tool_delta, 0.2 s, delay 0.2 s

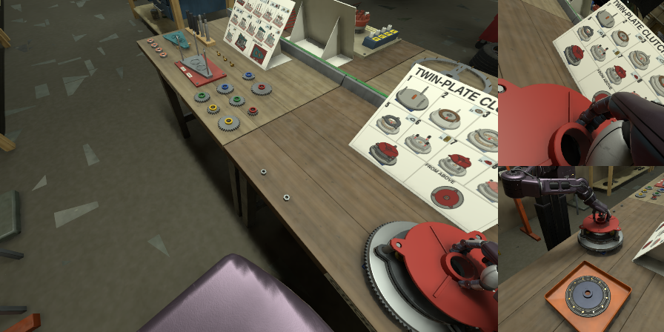R 416 437 67, -3 100 2, 39 -1 92, 47, tips 12 8 105, 19 68 106, 5 67 105, -9 36 47, -18 35 43. Base. Head 50 55. Camera 1427, 0 82 58, 100 0 0

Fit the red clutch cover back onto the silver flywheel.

R500501506500500500485t502532493i498483497m501484496r500500500l500500500 B500500500
